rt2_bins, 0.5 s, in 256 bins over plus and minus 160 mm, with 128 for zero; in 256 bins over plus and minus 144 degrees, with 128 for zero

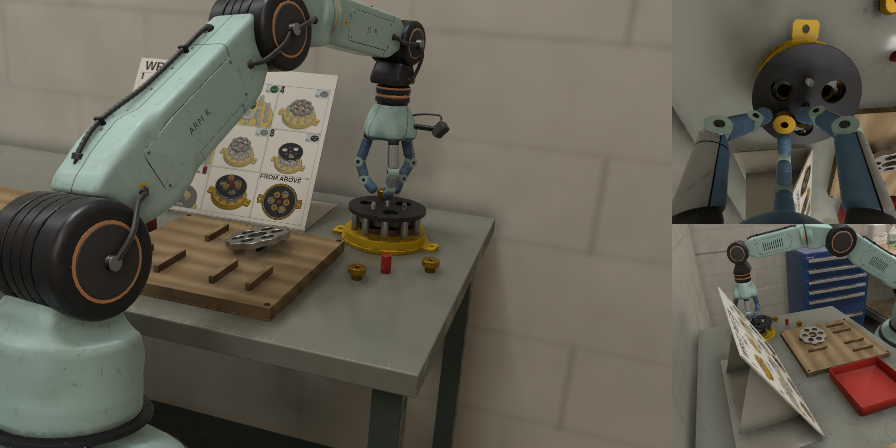R 513 -361 89, 0 0 -100, -58 81 0, 31, tips 0 -24 146, 21 12 147, -20 12 146. Base. Camera -703 -244 409, 95 -3 -31, -1 -100 6

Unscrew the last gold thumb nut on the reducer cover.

0 127 128 128 128 128 79 193 128 126 129 128 128 128 127 129 128 128 128 128
